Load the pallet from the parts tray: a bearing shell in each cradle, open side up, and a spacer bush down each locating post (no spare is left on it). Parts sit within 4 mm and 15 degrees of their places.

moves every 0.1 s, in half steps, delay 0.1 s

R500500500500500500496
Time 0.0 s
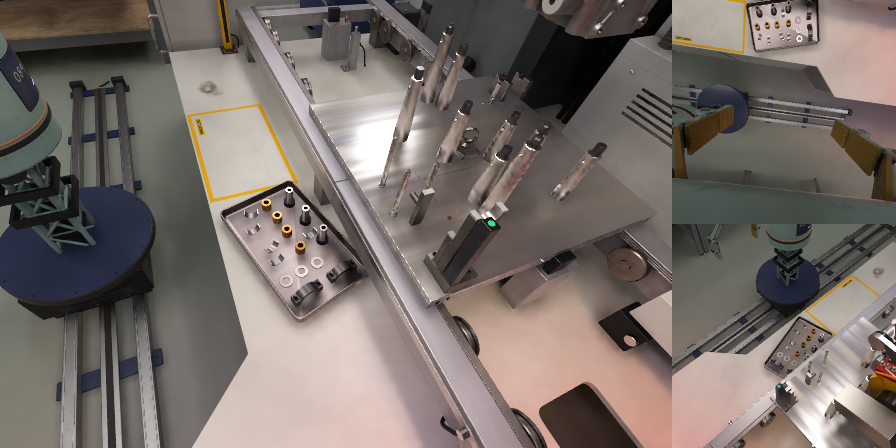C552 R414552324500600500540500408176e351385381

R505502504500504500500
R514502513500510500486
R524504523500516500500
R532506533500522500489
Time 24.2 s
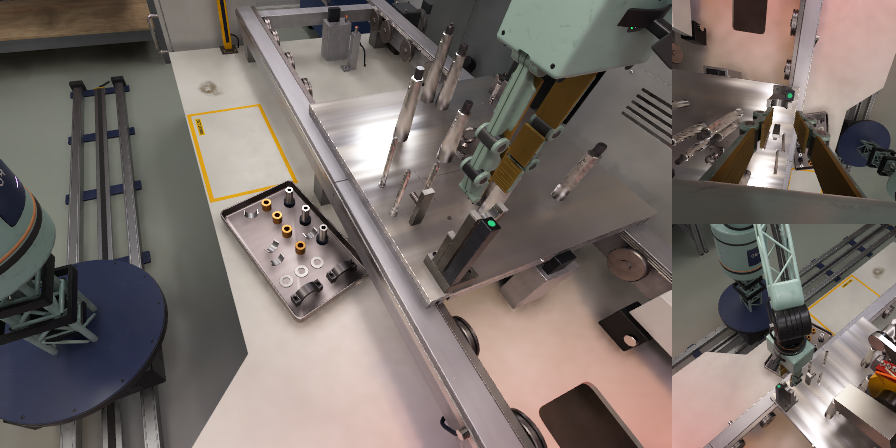C552 R556572330501600500408501460044e456423337

R405500531501484502500
R405516531500482504500
R408526532500480504500
R411534532500478504500
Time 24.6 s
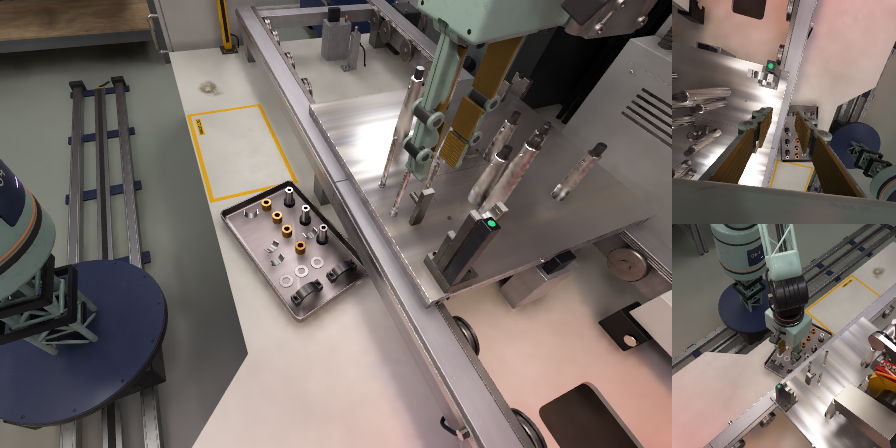C552 R537570336503600500414502450047e444411340

R412542534500478504500
R417546536500480504500
R421552534500480504500
R425556534502478504500
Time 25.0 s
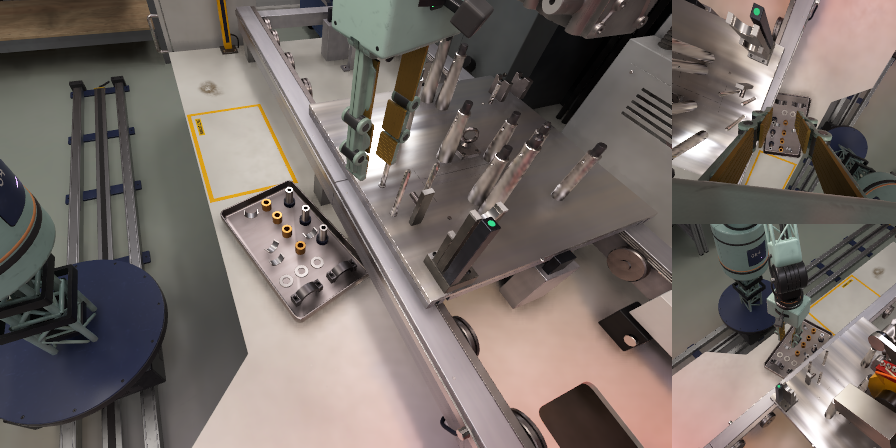C552 R518579343502600499423501437047e438406344

R428562535502478504500
R432568534500480504500
R437570534500480504500
R441570534501482502500
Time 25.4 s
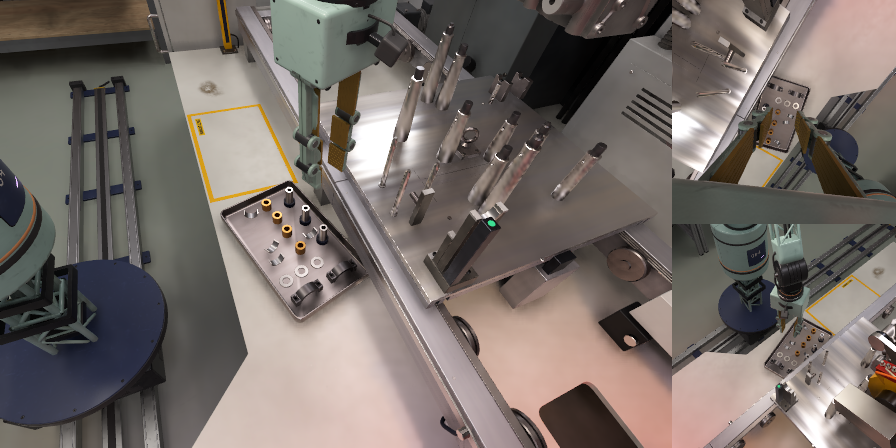C552 R502593351501600500434501425047e440407349

R442572531501484502500
R446578531501488502500
R450586529
R453588527
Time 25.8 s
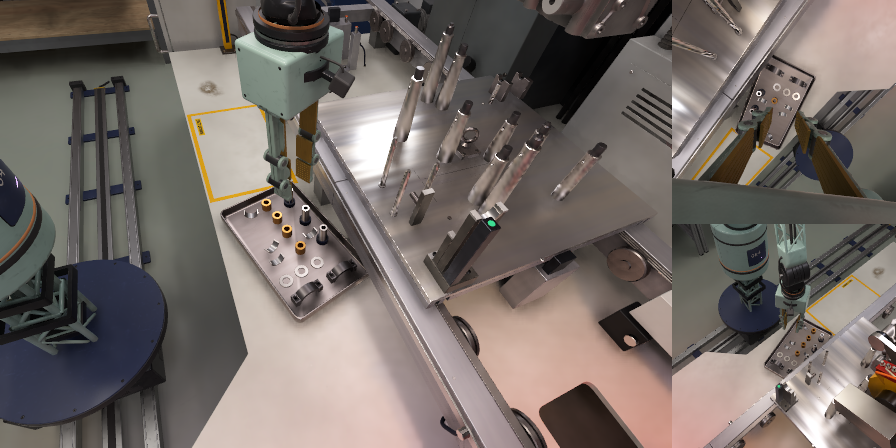C552 R489609358501600499444500417047e447414355

R460588526
R465590524
R468592522
R473594517
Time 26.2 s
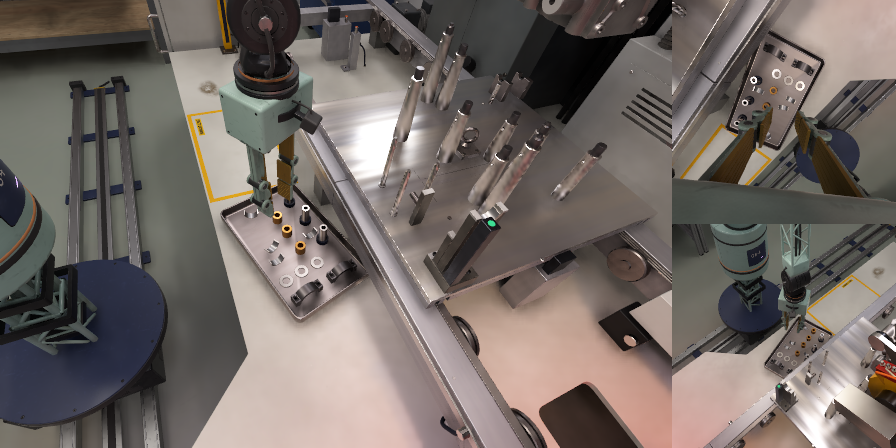C552 R480629363500600500444500417047e460428361

R477596512
R481596510
R487590509
R492580507
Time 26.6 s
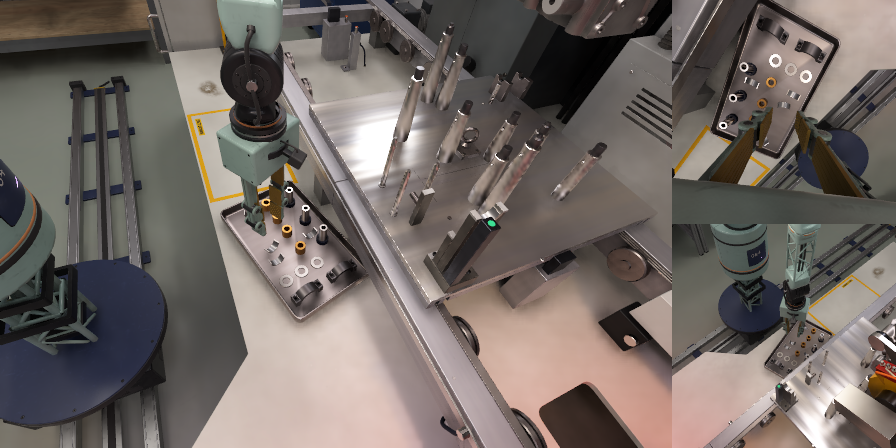C552 R475650366500600500444500417047e473448366

R496562502
R498544501
R497522499
hold
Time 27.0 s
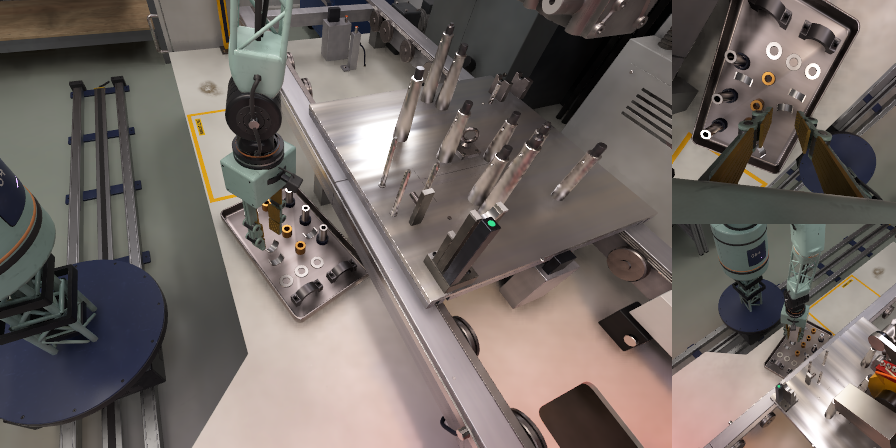C552 R474665367500600500444500417047e481462369

R500500500
hold
R500500500
hold
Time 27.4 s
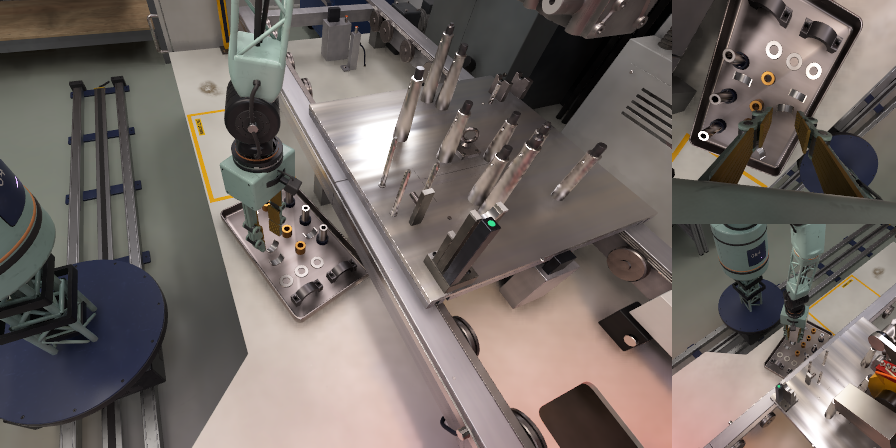C552 R474665367500600500444500417047e482463369

R500502500
R502508499
R502514499
R502518499
R500518500
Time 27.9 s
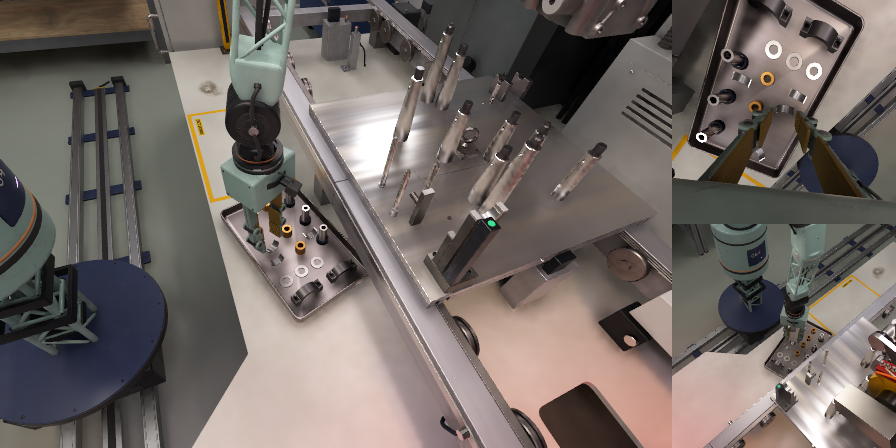C552 R474667367500600500444500417047e482465369

R500516500
R500510500
hold
R500500500
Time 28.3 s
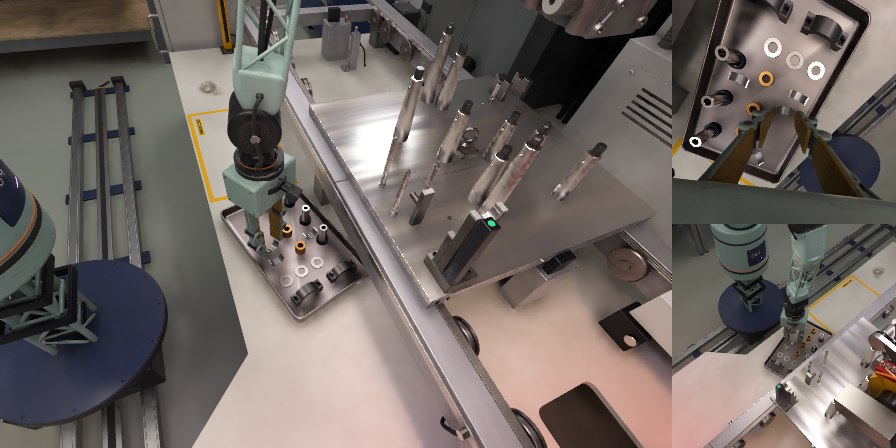C552 R474670367500600500444500417047e484468369

hold
hold
R500500500500500500485
hold
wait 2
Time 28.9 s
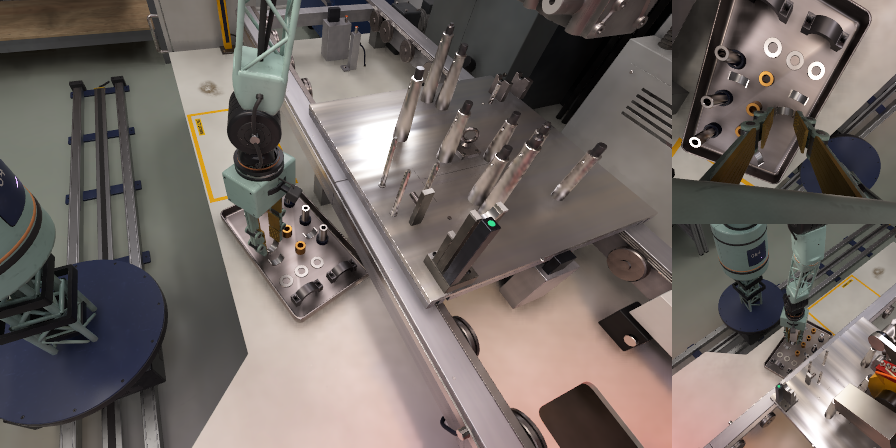C552 R474670367500600500444500417036e484468369

hold
hold
R500500500500500500495
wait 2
R500486500
R500468500
R502446499
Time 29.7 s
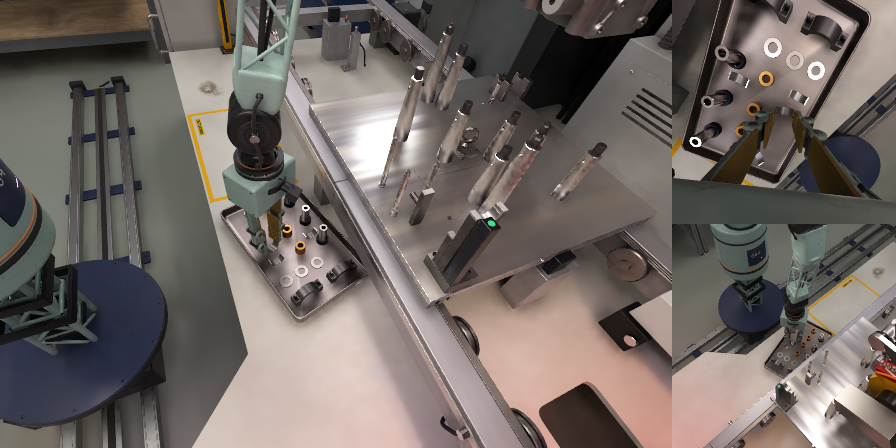C552 R474669367500600500444500417036e483467369

R505434497
R505422493
R508416489
R511412487
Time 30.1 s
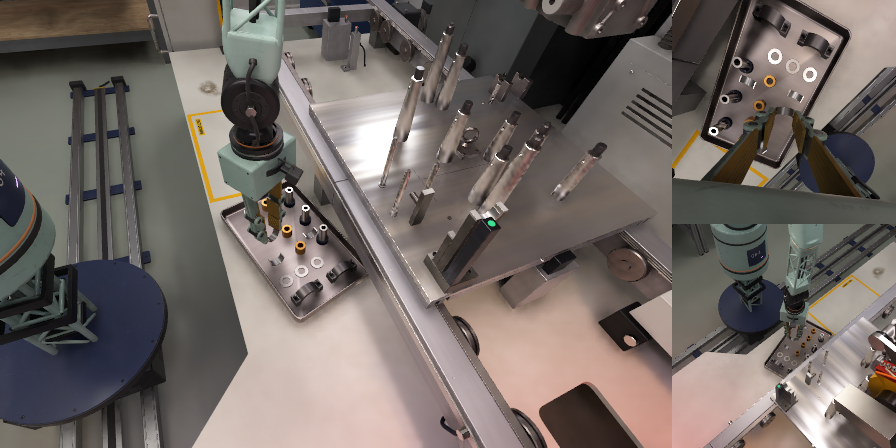C552 R475655366501600500444501417036e477453367

R516414484
R520416482
R524418480
R527418479498504501500
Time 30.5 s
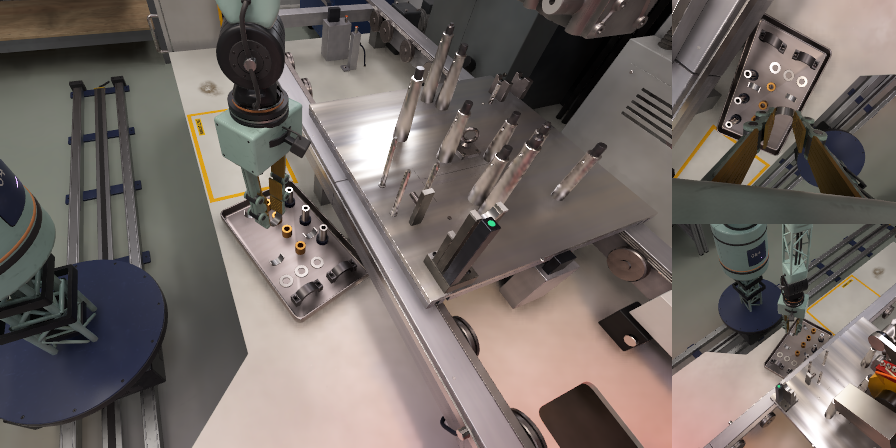C552 R478636363501600500444501417036e465434361

R530420475498510501500
R533420473500514500500
R539424472500516500500
R544426472498516501500
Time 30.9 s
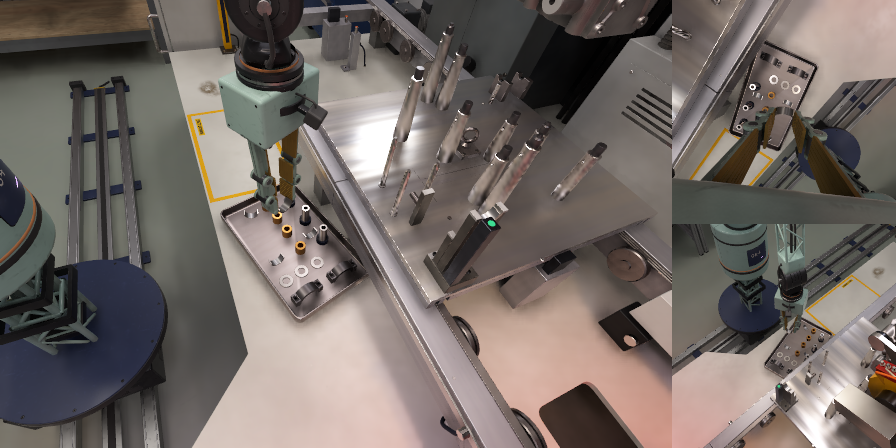C552 R484618358501600500439501421036e453420355

R547430470497518499500
R554434469497518499500
R558438469497518499500
R563442470497518499500
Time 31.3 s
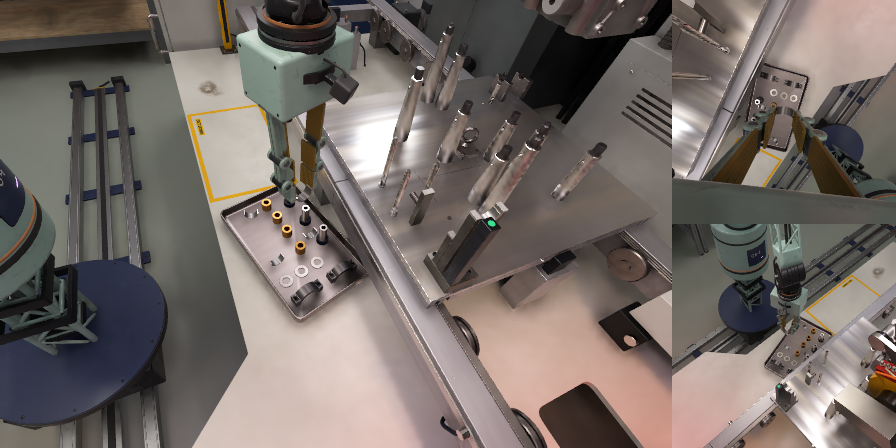C552 R494603352501600500429501430036e444411350

R565446469496518497500
R571450471496518497500
R575456471496518497500
R581464472498516496500
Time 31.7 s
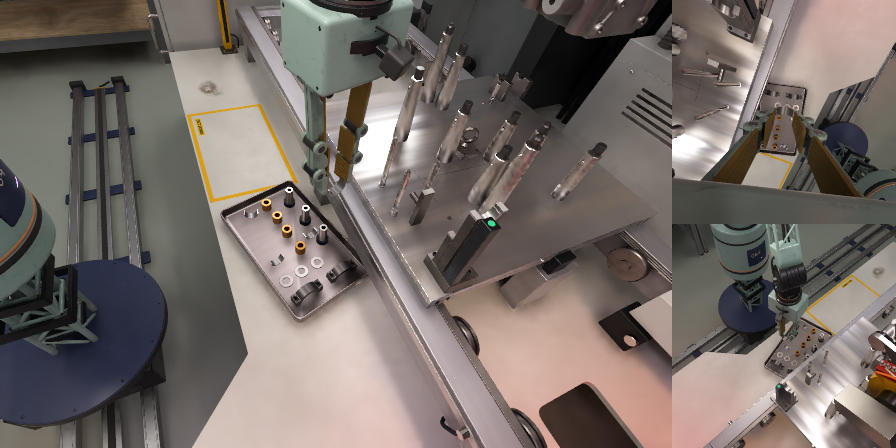C552 R508590345501600498420500440036e441408346

R581470474498516496500
R585476477498518496500
R587484480496518497500
R590492481496516497500
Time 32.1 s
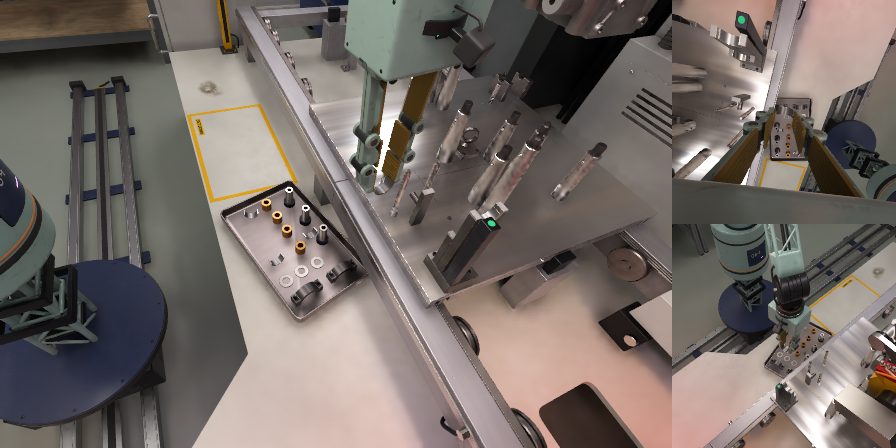C552 R526583340501600497413500451036e445412343

R591500483497514495500
R590510485499510494500
R587520489
R578532492
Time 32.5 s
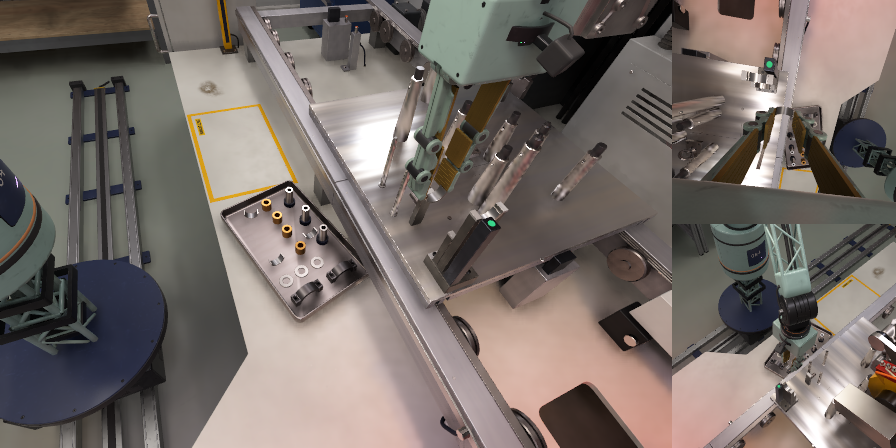C552 R545582336501600496408499460036e455421342

R563542495
R541542496
R521536498
R508520498
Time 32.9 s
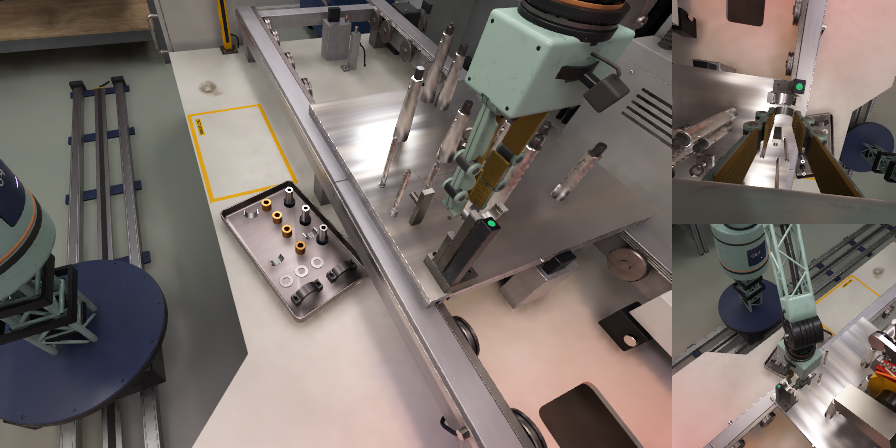C552 R558590335501600496408499461036e465433341

hold
hold
hold
R499504498
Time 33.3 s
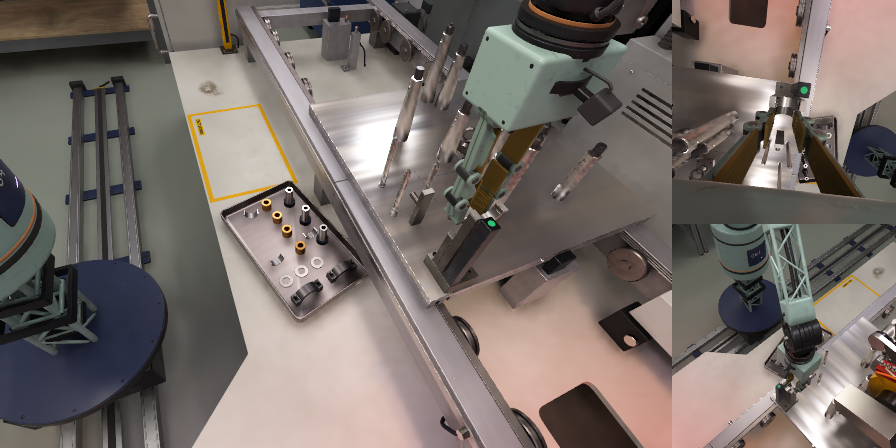C552 R559592335503600495408501460036e465433341

R501508497
R500512496
R500516496500498500500
R501516497
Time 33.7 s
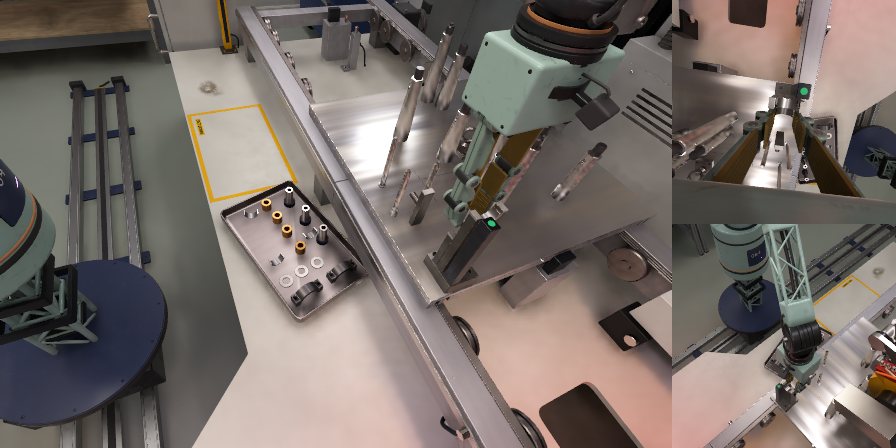C552 R559594334503600496408501460036e466434341

R501518497
R499514498
R500510500
hold
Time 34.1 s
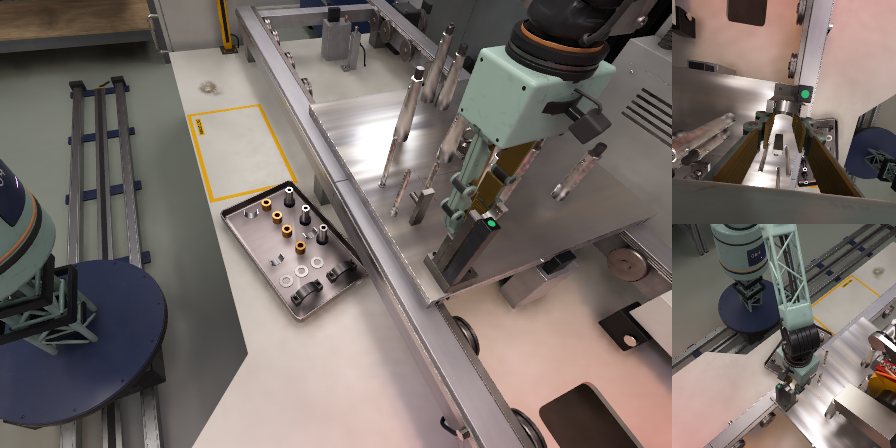C552 R560597334503600496408501460036e467436340

R500502500
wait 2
R500502500
R500502500500500500509
hold
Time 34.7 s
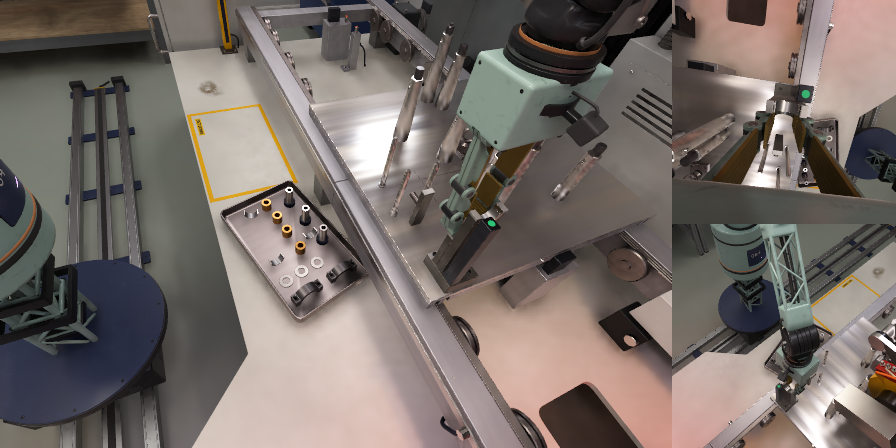C552 R560598334503600496408501460036e468436340

R500502500500500500514
R500502500500500500503
hold
R499502498500500500493
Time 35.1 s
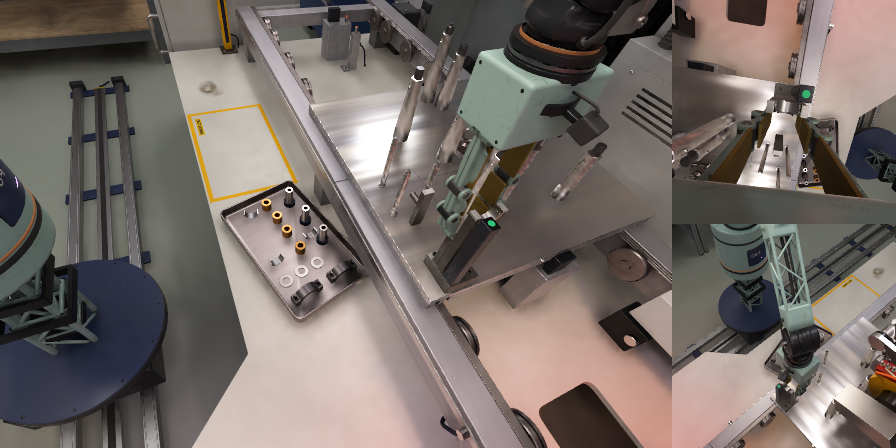C552 R560598334503600495408501460050e468437340

hold
hold
hold
hold
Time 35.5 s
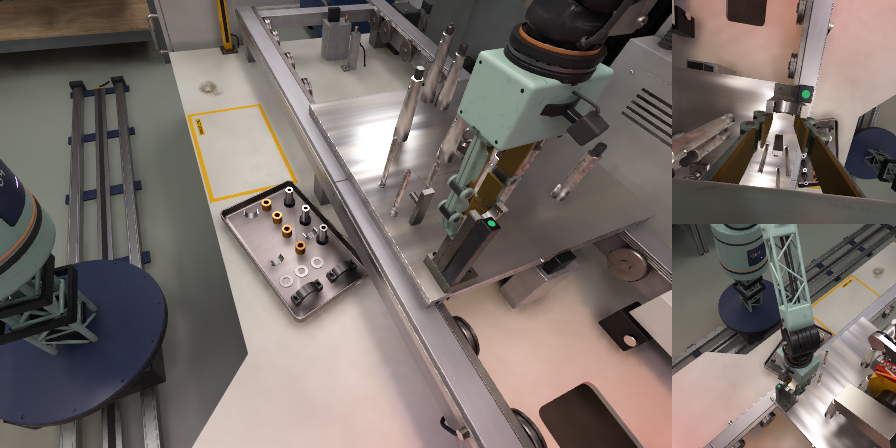C552 R560598334502600495408500460043e468437340

R496488505
R490470510
R472452515
R454446520
R431452528501496502500
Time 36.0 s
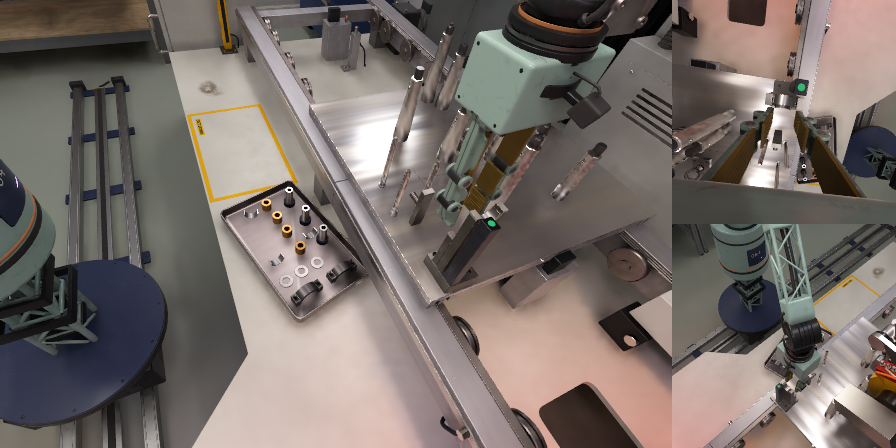C552 R557592335503600495409501460043e464432342

R417466536501492502500
R411486541502484504500
R411500546501474506497
R414514547501468506500
